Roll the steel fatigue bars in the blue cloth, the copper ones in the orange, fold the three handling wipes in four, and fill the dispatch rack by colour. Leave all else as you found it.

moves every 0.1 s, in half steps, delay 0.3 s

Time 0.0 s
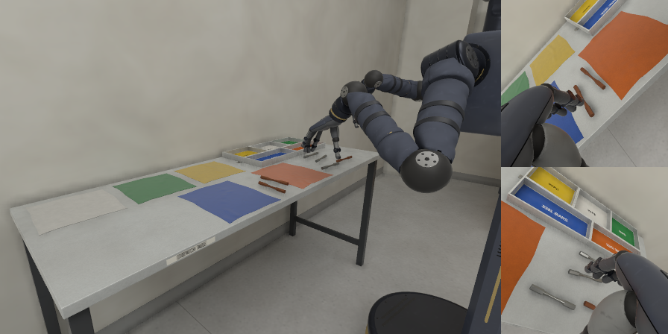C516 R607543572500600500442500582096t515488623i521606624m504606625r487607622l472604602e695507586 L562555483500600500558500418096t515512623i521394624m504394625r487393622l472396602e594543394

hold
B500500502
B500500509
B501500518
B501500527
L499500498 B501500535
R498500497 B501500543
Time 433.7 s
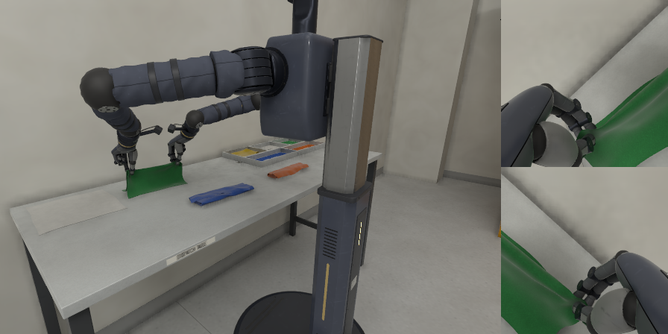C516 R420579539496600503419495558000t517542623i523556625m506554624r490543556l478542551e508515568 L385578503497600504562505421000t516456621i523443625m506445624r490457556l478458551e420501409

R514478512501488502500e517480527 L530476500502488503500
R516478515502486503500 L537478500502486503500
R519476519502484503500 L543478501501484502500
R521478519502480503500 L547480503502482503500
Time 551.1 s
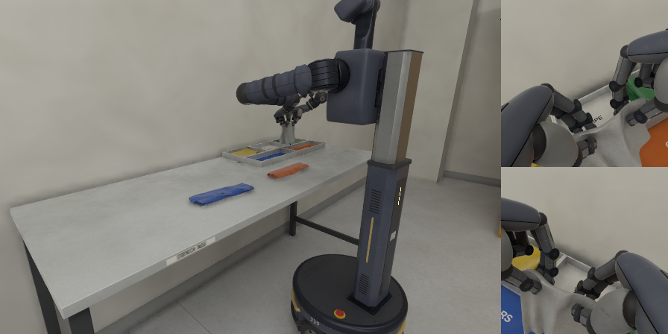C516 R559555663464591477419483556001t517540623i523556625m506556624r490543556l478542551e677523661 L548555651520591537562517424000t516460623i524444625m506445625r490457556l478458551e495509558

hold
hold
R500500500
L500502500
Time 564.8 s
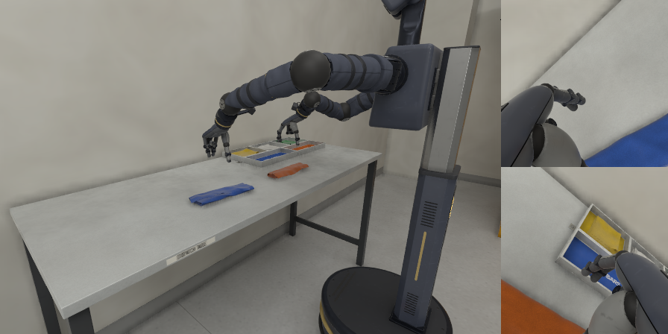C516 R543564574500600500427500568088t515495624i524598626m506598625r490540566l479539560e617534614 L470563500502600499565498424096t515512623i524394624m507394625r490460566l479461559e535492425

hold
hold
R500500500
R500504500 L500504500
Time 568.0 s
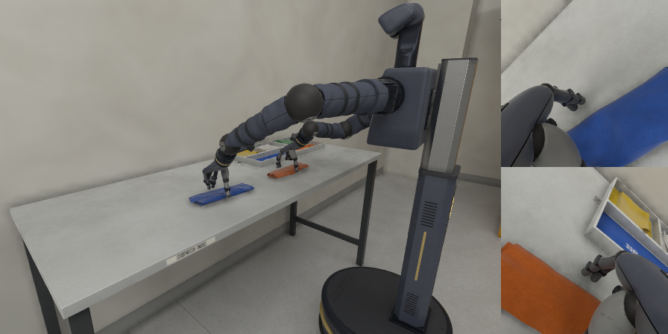C516 R543596572500600500427500568088t515495624i524598626m506598625r490540566l479539560e620557611 L469596497501600499564499423096t515512623i524394624m507394625r490460566l479461559e533510428

hold
hold
Rt500505500i500495500m500495500 L500500500t500495501i500508501m500505500
R502500499
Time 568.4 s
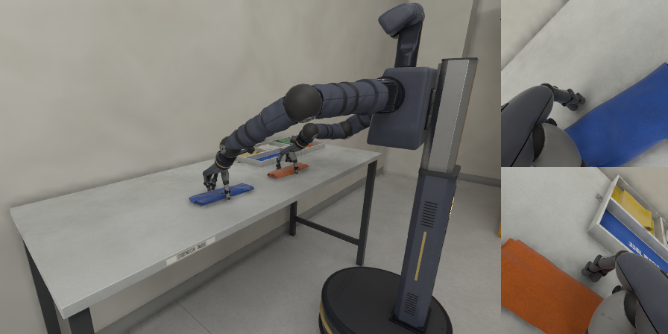C516 R543598572500600500427500568088t515495624i524598626m506599625r490540566l479539560e620557611 L469597497501600499564499423096t515512623i524394624m507393625r490460566l479461559e532510429

Rt500505500i500496500m500495500 Lt500494501i500507501m500505500
R503500498t500505500i500496500m500495500 Lt500493500i500505500m500505500
R503500498t500505500i500496500m500495500 Lt500494500i500505500m500505500
Rt500505500i500496500m500495500 L500500500501500502500t500494500i500505500m500505500
R502500499t500505500i500496500m500495500 Lt500494500i500505500m500506500
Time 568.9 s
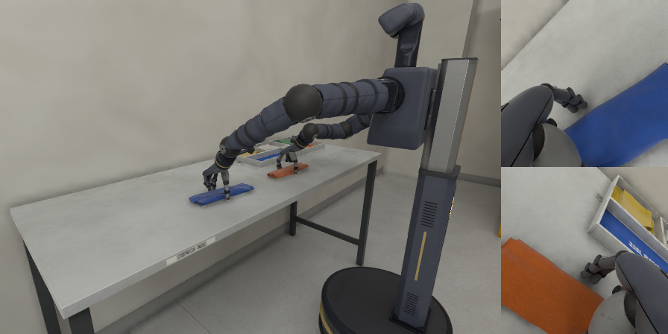C516 R543597572500600500427500568078t515501624i524593626m506594625r490540566l479539560e620557611 L469597497501600499564499423091t515506624i524402625m506398625r490460566l479461559e532510429

Rt500505500i500496500m500495500 Lt500493500i500505500m500505500
Rt500504500i500496500m500495500 Lt500494500i500505500m500505500
Rt500504500i500496500m500495500 Lt500494500i500505500m500505500
Rt500504500i500496500m500495500 Lt500494500i500505500m500505500
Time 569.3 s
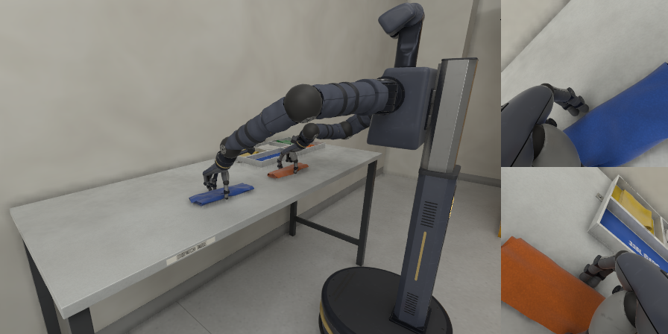C516 R543597572500600500427500568066t515507624i524588626m506588625r490540566l479539560e621557611 L469597497500600500564500423077t515498624i524409625m506405625r490460566l479461559e532510429

Rt500504500i500495500m500495500 Lt500494500i500505500m500505500
Rt500504500i500495500m500495500 Lt500494500i500505500m500505500
Rt500504500i500495500m500495500 Lt500495500i500505500m500505500
Rt500504500i500495500m500495500 Lt500495500i500505500m500505500
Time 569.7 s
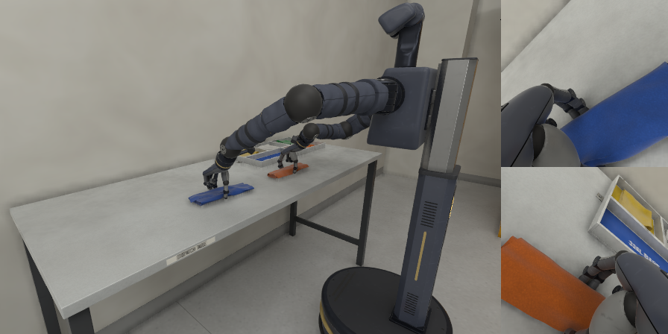C516 R543597572500600500427500568056t515511624i524583626m506582625r490540566l479539560e620557611 L469597497500600500564500423065t515493624i524415625m506411625r490460566l479461559e532510429

Rt500504500i500495500m500495500 Lt500495500i500505500m500505500
Rt500504500i500494500m500495500 Lt500495500i500505500m500505500
Rt500504500i500494500m500495500 Lt500495500i500505500m500505500
Rt500504500i500494500m501495500 Li500505500m500505500
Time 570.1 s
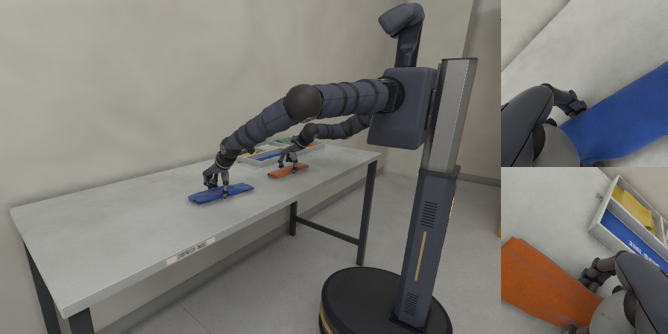C516 R543597572500600500427500568047t515515624i524577626m506577625r490540566l479539560e620557611 L469597497500600500564500423055t515489624i524421625m506417625r490460566l479461559e532510429

Rt500505500i500493500m500495500 Lt500495500i500505500m500505500
Rt500501500i500493500m500494500 Li500505500m500505500
Ri499492499m500494499 Lt501495500i500506500m500505500
Ri499497499m500493499 Li500506500m500505500
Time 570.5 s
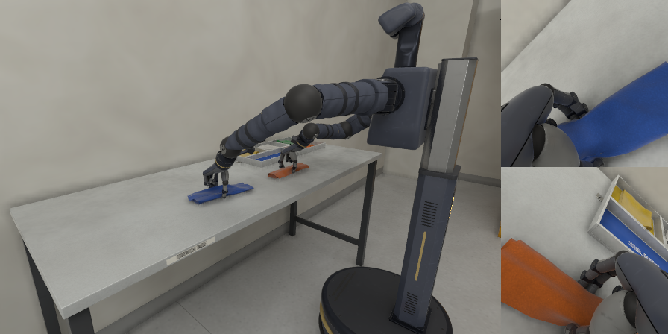C516 R543597572500600500427500568042t515516625i524574626m506574626r490540566l479539560e620557611 L469597497500600500564500423046t514486624i524427626m506423625r490460566l479461559e532510429

Rt501502500m500493499 Lt501495500i500507499m500505500
Lt500499500i499508499m500505500
Rt501510499i499494499m500495498r500500499l500500499 Li499508499m500506500
Rt501520497i499489498m500491497r500500497l500500498 Li499503500m500506500
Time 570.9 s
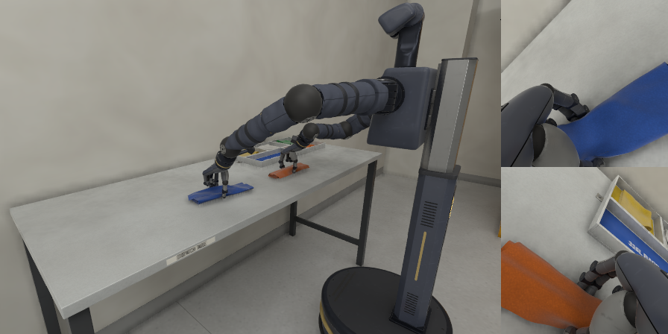C516 R543597572500600500427500568042t514513625i524571626m506571626r490540566l479539560e620557611 L469597498500600500564500423042t515485624i524429626m506427625r490460566l479461559e532510429

Rt502530493i499485496m499487494l501500497 Lm500506500
Rm499486495r500500497 Lt501497500i500501499m500507499
Ri498484496r500500497l501501497 Lm500508499
Lt501491500i500506499m500505498
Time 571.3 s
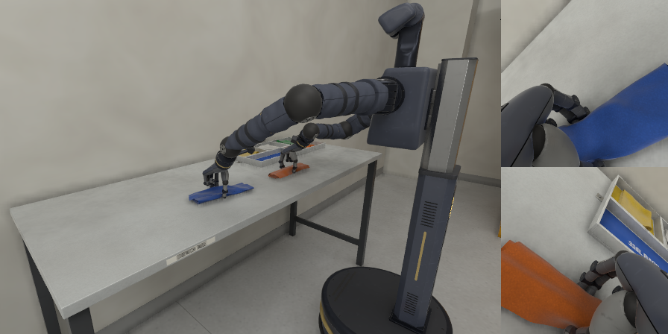C516 R543597572500600500427500568041t515514625i524570626m507570626r490540564l479539558e620557611 L469597498500600500564500423041t514488625i524432626m506431626r490460566l479461559e532510429

Rt502529494r500500497l500500498 Lt501480498i499510498m499509496r500500497l500500498
Rm500485495r500500497l500500498 Lt502470494i498514496m499513494
Rt503530494l500500498 Lt502469493i498515495m499514494r500500497l501500497
Rr500501497l500501498 Lt502470493i498515495m500514494r500500497
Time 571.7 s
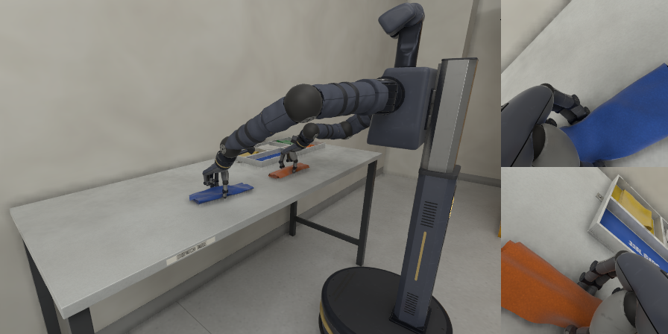C516 R543597572500600500427500568041t515514624i524570626m506570626r490540561l479540555e620557611 L469597498500600500564500423041t515489625i524434626m507433626r490460566l479461559e532510429

Ri498484496m499485495l500501498 Lt501480495i498512497m500510497l501499498
Rt503530493 Lr500500497l501499498
Rr499501499l500501499 Lt501485496i499509498m499508499r500500497l500500498
Lt501484495i499511497m499509498l500500498
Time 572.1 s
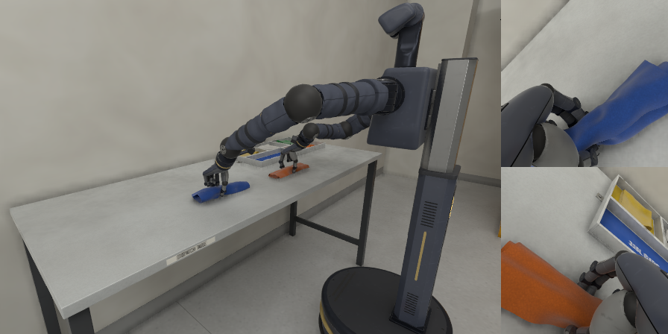C516 R543597572500600500427500568041t515514624i524570626m507570626r491541558l479540553e620557611 L469598497500600500564500423010t516469622i523444623m506443622r490460562l479461556e532511429

Rr499501499l500501499 Lt502482494i498512496m499510497r500499497l500500498
Rr500502499 Lt502481494i498513496m500511496l500499498
Lt502480494i497514496m500511496
Lt502479493r500499499l500499499
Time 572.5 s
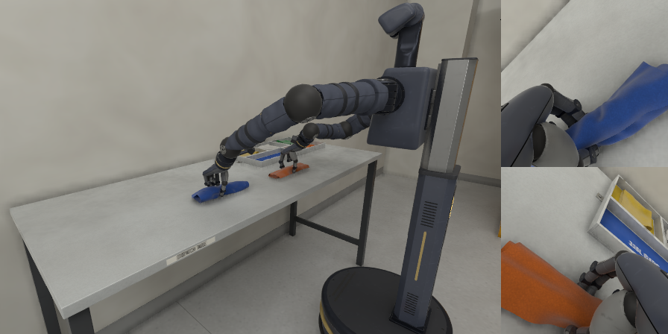C516 R543597572500600500427500568040t515514624i524570626m507570626r490542556l478541551e620557611 L469598497500600500564500423008t515469623i523445624m506446623r490460559l479460553e532511429

Lt502478492i497513495m498512495l500499499
Lt503477492i498514495r499499499
Lt503479493i498512495m498511495r499499499
Lt502484496i497510497m500509497
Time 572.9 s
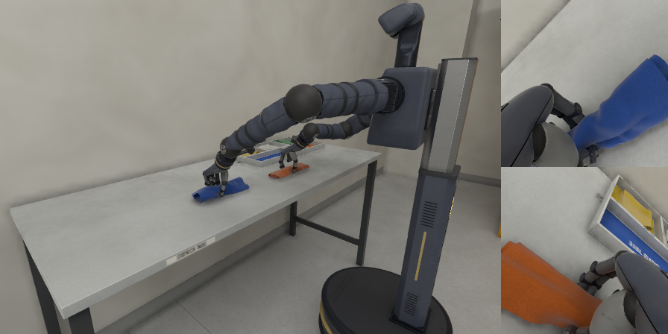C516 R543597572500600500427500568040t515514624i524570626m507570626r490543556l478542551e620557611 L469597497500600500564500423007t515469623i523448625m507447624r490459557l478459552e532510429

Lt503486497i496508498r500499499
Lt502489498i497507498m500507497
Lt503487497i498509497m499507497
Lt503485497m499507497
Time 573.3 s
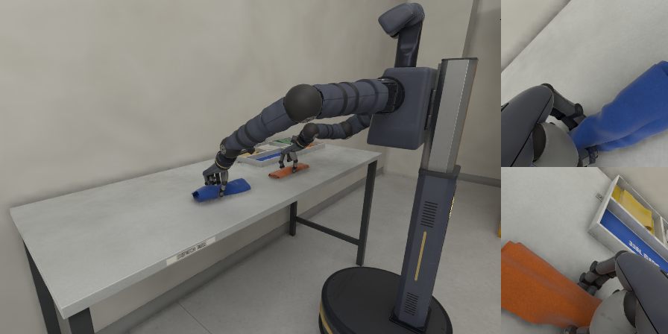C516 R543597572500600500427500568040t515514624i524570626m507570626r490543556l478542551e620557611 L469597498500600500564500423007t513470623i524448626m506448625r490458556l478458551e532510429

Li498510496
Lt503483496m499508497
Lt504482496
Lt504481495
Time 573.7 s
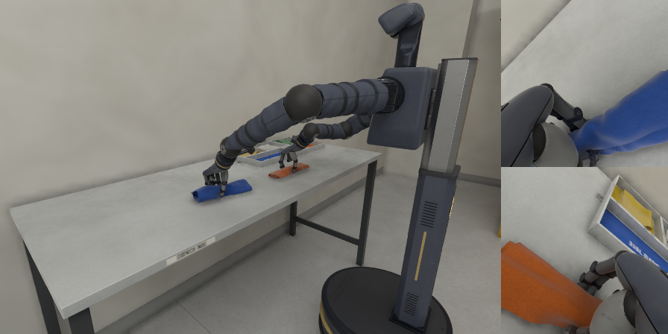C516 R543597572500600500427500568040t515514624i524570626m507570626r490543556l478542551e620557611 L469597497500600500564500423009t513473624i525449626m507449625r490457556l478458551e532510429

Lt504480495i496509496m499508496
hold
Lt504479495i496510496m498509496
hold
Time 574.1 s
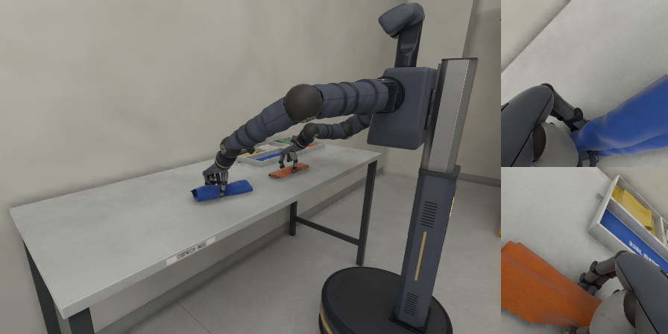C516 R543597572500600500427500568040t515514624i524570626m507570626r490543556l478542551e620557611 L469597498500600500564500423009t512473624i525450626m507449626r490457556l478458551e532510429

Lt505478494m498509495
Lt505475493i496512495m499510494
hold
hold
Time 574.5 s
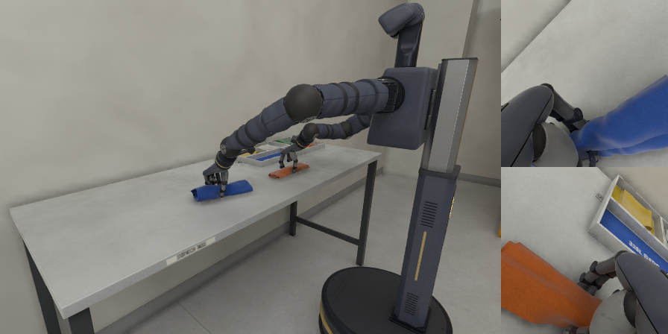C516 R543597572500600500427500568040t515515624i524570626m507570626r490543556l478542551e620557611 L469597498500600500564500423009t511473624i525450626m506450626r490457556l478458551e532510429

Lt506474492m501511494
Lt505480495i496508497m501508496
Lt505483497i496507498m501507497
Lt505483496
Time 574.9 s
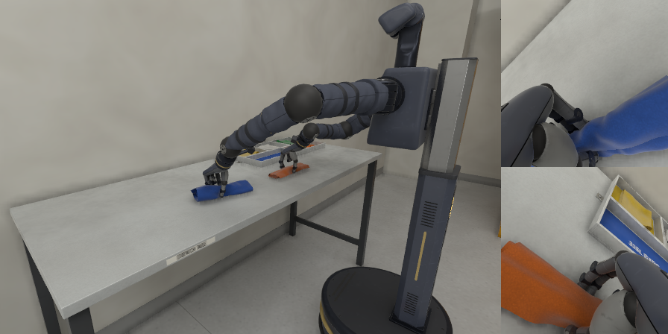C516 R543597572500600500427500568040t515515624i524570626m507570626r490543556l478542551e620557611 L469597497500600500564500423009t511474624i526450625m504450626r490457556l478458551e532510429

Lt505480495i497509497m499508496
Lt504478494i497510496m498509495
Lt504477493i497512495m498510494
Li496512495
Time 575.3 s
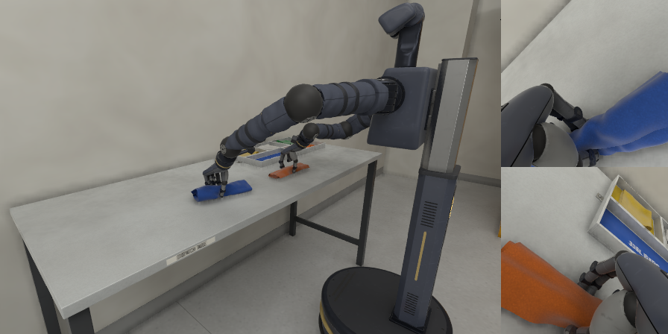C516 R543597572500600500427500568040t515515624i524570626m507570626r490543556l478542551e620557611 L469597497500600500564500423008t513473624i524450626m507450626r490457556l478458551e532510429

Lt505476493
hold
Lt506475493m498510495
Li496512495
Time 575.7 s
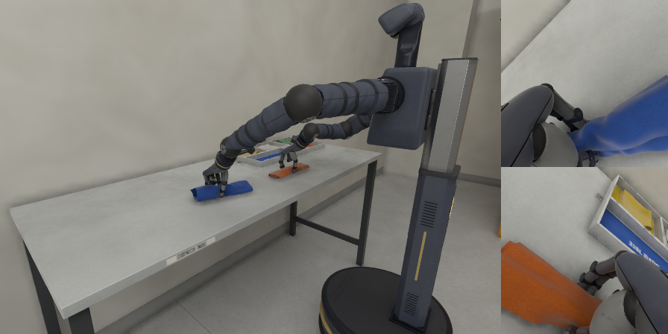C516 R543597572500600500427500568040t515515624i524570626m507570626r490543556l478542551e620557611 L469597497500600500564500423008t511473624i525450626m507450625r490457556l478458551e532510429

Lt506474493
Lt506473492i497513495m499511494
hold
hold
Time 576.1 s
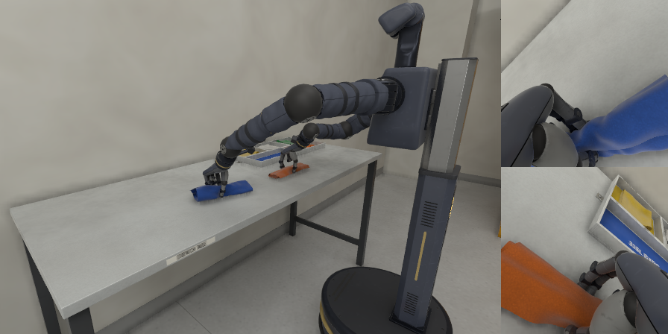C516 R543597572500600500427500568040t515515624i524570626m507570626r490543556l478542551e620557611 L469597498500600500564500423009t511473624i523450626m506450625r490457556l478458551e532510429

Lt506472492m498512494
hold
hold
Lt506471491m500513493
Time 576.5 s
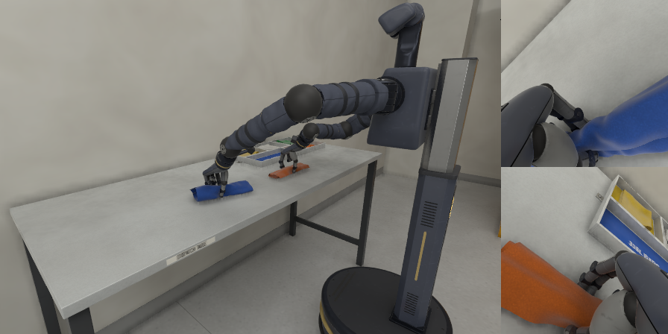C516 R543597572500600500427500568040t515515624i524570626m507570626r490543556l478542551e620557611 L469597497500600500564500423007t511473624i526452625m507450625r490457556l478458551e532510429

hold
Lt507470490i493512494
Lt507470490m501513492
Li495513494
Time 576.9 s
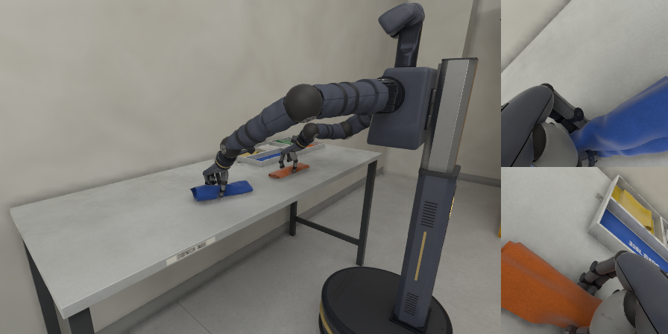C516 R543597572500600500427500568040t515515624i524570626m507570626r490543556l478542551e620557611 L469597498500600500564500423007t510473624i526451625m504450626r490457556l478458551e532510429

Li499515494
hold
hold
hold
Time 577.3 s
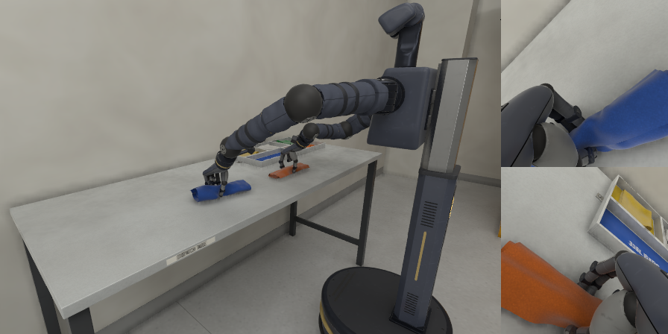C516 R543597572500600500427500568040t515514624i524570626m507570626r490543556l478542551e620557611 L469597497500600500564500423003t512469623i524450625m505451625r490457556l478458551e532510429

hold
hold
hold
hold
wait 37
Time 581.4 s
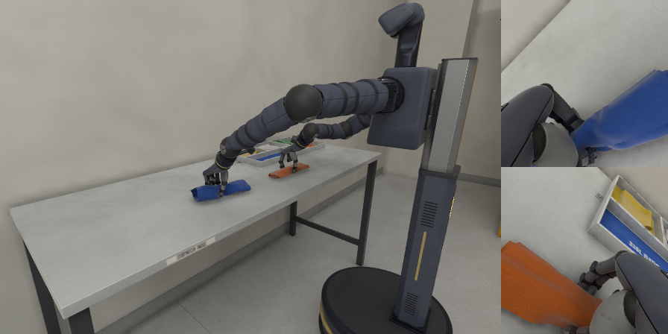C516 R543597572500600500427500568040t515515624i524570626m507570626r490543556l478542551e620557611 L469597497500600500564500423005t512469623i517448626m505451625r490457556l478458551e532510429

hold
hold
hold
hold
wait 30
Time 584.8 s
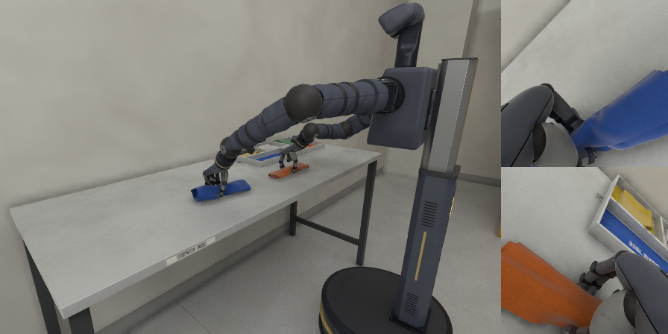C516 R543597572500600500427500568040t515515624i524570626m507570626r490543556l478542551e620557611 L469597497500600500564500423005t512469623i517448626m505451625r490457556l478458551e532510429

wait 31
R500498500 L501496502
R500494500 L501494502
R500490500i498483495 L500488500
R502486499 L500484500
R504486499t503530493m499485494 L500484500
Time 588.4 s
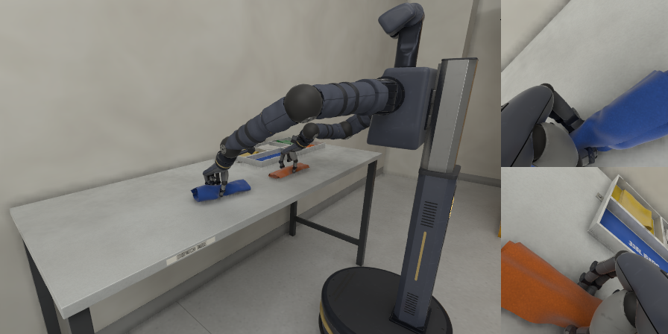C516 R543597572500600500427500568040t515514624i524570626m507570626r490543556l478542551e620557611 L469597498500600500564500423005t512469624i517448626m505452625r490457556l478458551e532510429

R504492499t502526493i498486496m499487495 L501484502
R500488500t501514496i499491498m500492498 L501482502
R500486500 L501480502
R500484500t501515496i499490498m500492498 L502482499
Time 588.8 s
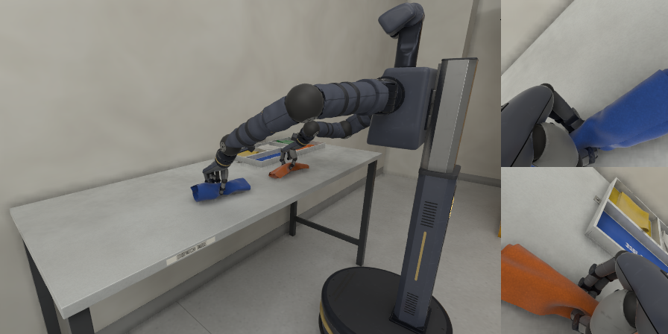C516 R544595572500600500427500568010t516534621i523558623m506559622r490543556l478542551e620556611 L469595497500600500564500423005t513469624i517448626m505452625r490457556l478458551e533510428

R501486502t501517495i499488497m499490497 L502486499
Rt501517494i499488496m499491497
Rt501514494i499489496m499491497
Rt501516494i498489496m499491497
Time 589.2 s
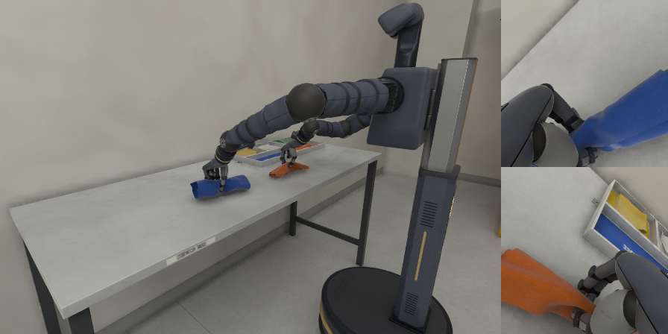C516 R543592572500600500427500568002t516538621i522555624m506555622r490543556l478542551e619555611 L469592497500600500564500423005t513469624i517448626m505452625r490457556l478458551e534510427

hold
Rt502518493i497489496m500490496
Ri497488496m500490496
Rt502519493 L501496502
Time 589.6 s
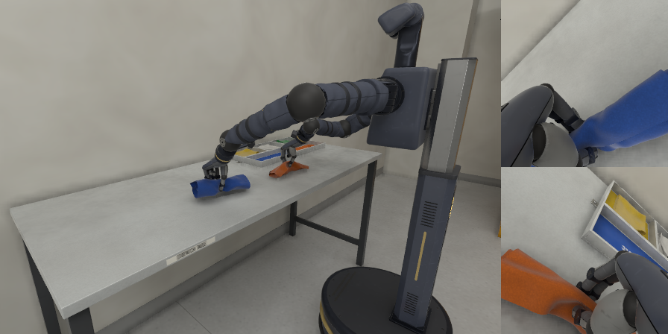C516 R543592572500600500427500568000t516537622i523552624m505553623r490543556l478542551e619555611 L469592497500600500564500423005t513469624i517448626m505452625r490457556l478458551e534510426

Rm499490495
Rt502521492i498488495m499489495
Ri498487495 L503496500
hold
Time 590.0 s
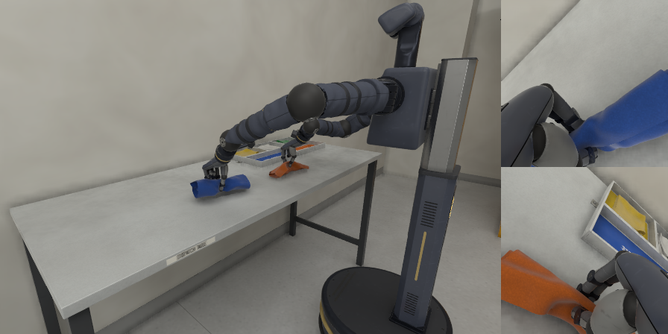C516 R543592572500600500427500568000t516537623i523551625m506551624r490543556l478542551e619555611 L469592497500600500564500423005t513469624i517448626m505452625r490457556l478458551e534510427

Rt502522492
Rt502523491m499489494
Ri496488495m499488494
hold
hold
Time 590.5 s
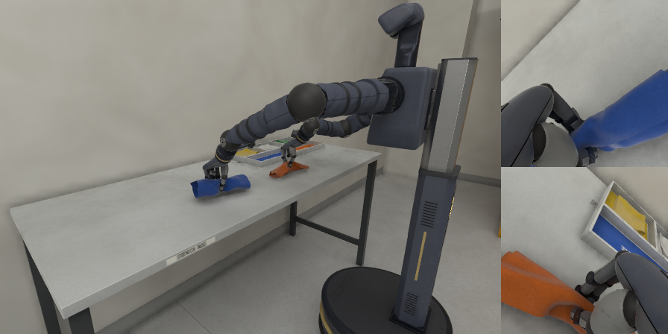C516 R543591572500600500427500568000t516536623i524550625m506551624r490543556l478542551e619555611 L469592498500600500564500423005t513469624i517448626m505452625r490457556l478458551e534510426

Rt501524491
Ri495488495
hold
Rt502525490i496487494
Ri497486494m500488494 L501496502
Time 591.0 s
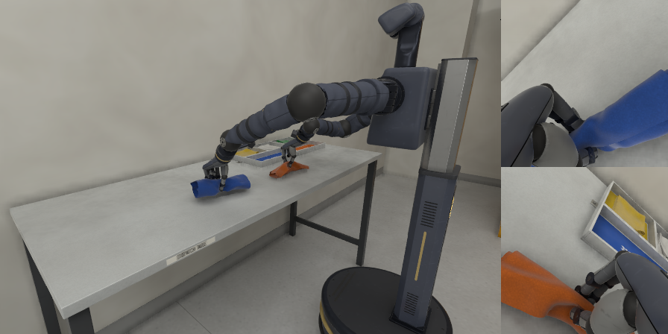C516 R543591572500600500427500568000t517536624i525550625m505550625r490543556l478542551e619555611 L469592497500600500564500423005t513469624i517448626m505452625r490457556l478458551e534510426

hold
hold
Rm499487493
hold
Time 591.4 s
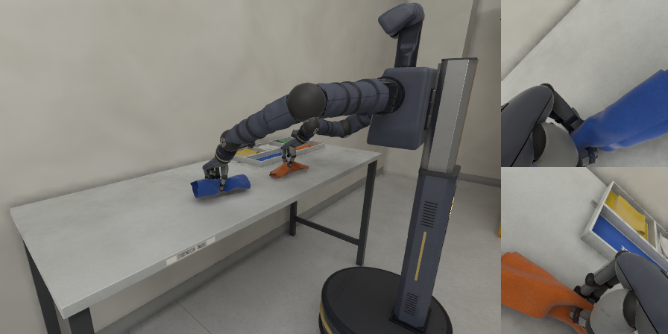C516 R543591572500600500427500568000t517536624i526549625m505550625r490543556l478542551e619555611 L469592498500600500564500423005t513469624i517448626m505452625r490457556l478458551e534510426

hold
Rt501526489i494486494
hold
Rt501527489m496487493
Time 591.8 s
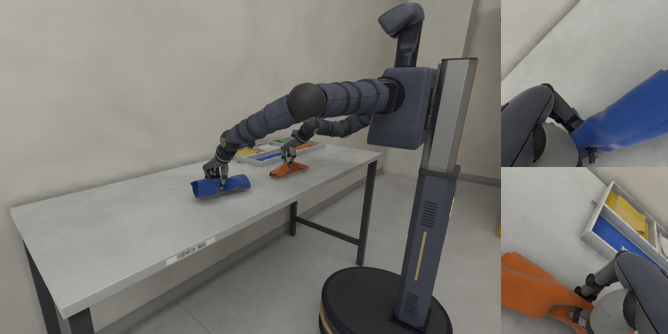C516 R543591572500600500427500568000t518535624i525549625m508550625r490543556l478542551e619555611 L469592498500600500564500423005t513469624i517448626m505452625r490457556l478458551e534510426

hold
hold
R502500499t501528489 L500492500
R502494499 L501488502
R502490499 L501484502
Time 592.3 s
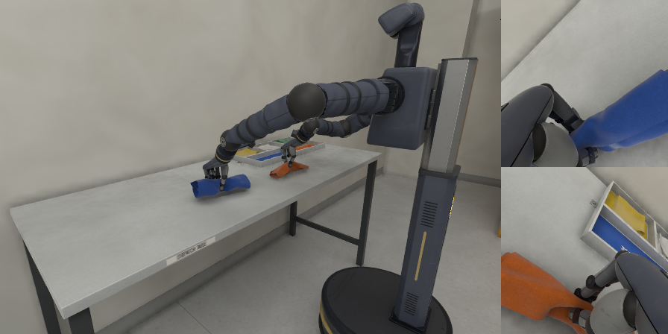C516 R543591572500600500427500568000t517535624i525548625m508549625r490543556l478542551e619555611 L469592498500600500564500423005t513469624i517448626m505452625r490457556l478458551e534510426

R502484499m496487493 L501482502
R500480500 L501480502
R500480500t501529488 L502480503
R502482499m496487492 L503482500
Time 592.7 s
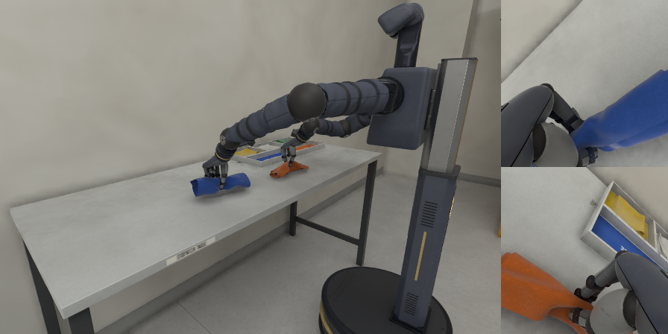C516 R544590572500600500427500568000t517535625i525549625m508549625r490543556l478542551e619555611 L469590498500600500564500423005t513469624i517448626m505452625r490457556l478458551e534510426

R502482499 L501486502
L501490502
hold
Rm497486492
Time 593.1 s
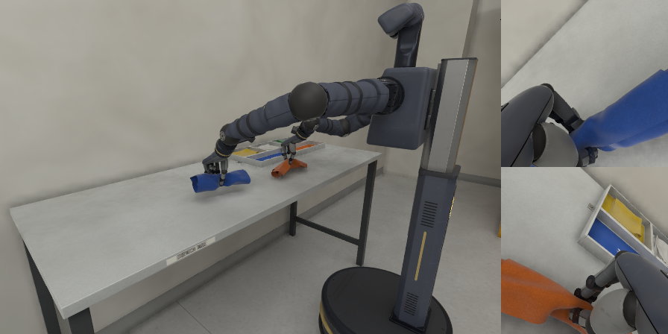C516 R543587572500600500427500568000t517535625i525548625m508549626r490543556l478542551e618554612 L469587498500600500564500423005t513469624i517448626m505452625r490457556l478458551e535509425

hold
hold
hold
R503496500
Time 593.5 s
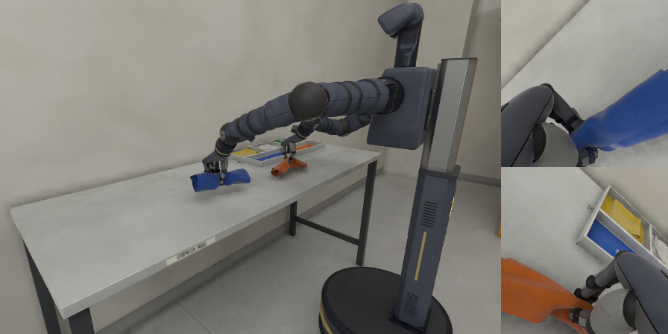C516 R543586572500600500427500568000t517535625i525548625m506549626r490543556l478542551e618553612 L469586498500600500564500423005t513469624i517448626m505452625r490457556l478458551e535509425

R503494500
hold
R503496500
hold
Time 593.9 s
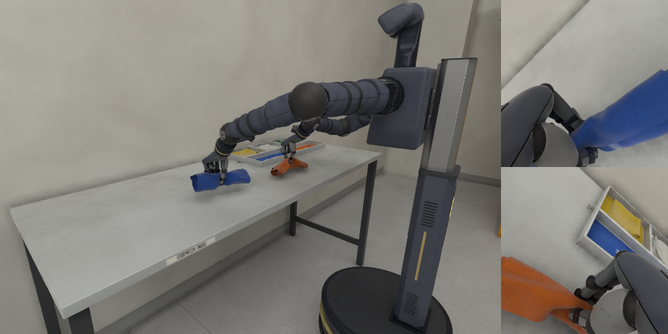C516 R543586572500600500427500568000t517534625i525548625m505548626r490543556l478542551e618553612 L469586498500600500564500423005t513469624i517448626m505452625r490457556l478458551e535509425

Ri494487494
hold
hold
hold
